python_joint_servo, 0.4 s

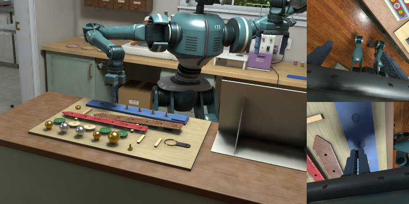R joints 99 118 -111 136 -102 84 -39, 212 -433 65, 0 0 -100, -85 53 0, 5. L joints -33 133 59 113 129 -90 56, 363 204 322, 0 0 -100, 0 -100 0, 110. Torso joints 381. Base. Camera 1588 -613 581, -90 24 -35, 23 97 6
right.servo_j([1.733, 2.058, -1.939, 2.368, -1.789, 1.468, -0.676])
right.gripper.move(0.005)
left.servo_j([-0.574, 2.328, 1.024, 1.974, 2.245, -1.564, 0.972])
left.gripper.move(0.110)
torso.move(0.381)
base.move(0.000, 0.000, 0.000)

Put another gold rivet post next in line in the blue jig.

right.servo_j([1.719, 2.120, -1.967, 2.388, -1.824, 1.446, -0.712])
right.gripper.move(0.000)
left.servo_j([-0.572, 2.329, 1.026, 1.971, 2.248, -1.568, 0.970])
torso.move(0.379)
